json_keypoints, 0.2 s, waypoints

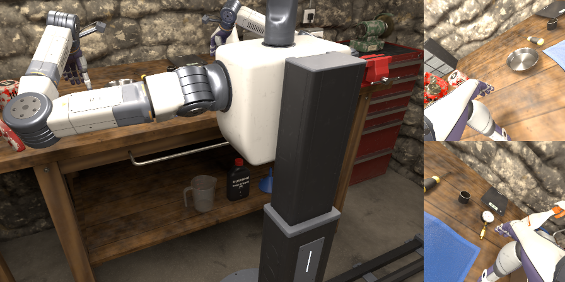R 680 -135 1115, -3 0 -100, 100 -4 -3, 96, tips 15 -12 123, 21 106 124, 4 106 125, -13 107 122, -28 104 102. L 496 439 1136, -5 -12 -99, -99 -16 6, 96, tips 15 12 123, 21 -106 124, 4 -106 125, -13 -107 122, -28 -104 102. Base. Camera -576 454 1477, 79 -35 -50, -41 -91 -2
{"right": {"points": [683.6, -135.3, 1234.9, 621.8, -132.7, 1116.9, 737.7, -137.3, 1113.1], "thumb": [15.0, -12.1, 123.1], "index": [21.1, 105.7, 124.2], "middle": [4.0, 106.4, 125.3], "ring": [-12.5, 106.7, 121.6], "little": [-28.1, 104.4, 102.2]}, "left": {"points": [501.4, 452.7, 1255.2, 438.7, 429.7, 1139.8, 553.0, 447.8, 1132.4], "thumb": [15.0, 12.0, 123.1], "index": [21.1, -105.7, 124.2], "middle": [4.0, -106.2, 125.3], "ring": [-12.5, -106.9, 121.5], "little": [-28.1, -104.4, 102.2]}, "base": [0.0, 0.0, 0.000]}

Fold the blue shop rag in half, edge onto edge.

{"right": {"points": [683.7, -135.3, 1234.2, 621.9, -132.7, 1116.1, 737.8, -137.2, 1112.4], "thumb": [14.9, -12.0, 123.1], "index": [21.1, 105.6, 124.3], "ring": [-12.6, 106.7, 121.6], "little": [-28.1, 104.3, 102.2]}, "left": {"points": [523.2, 385.4, 1260.9, 460.5, 378.1, 1143.5, 576.3, 380.3, 1138.7]}, "base": [0.0, -0.8, -0.001]}
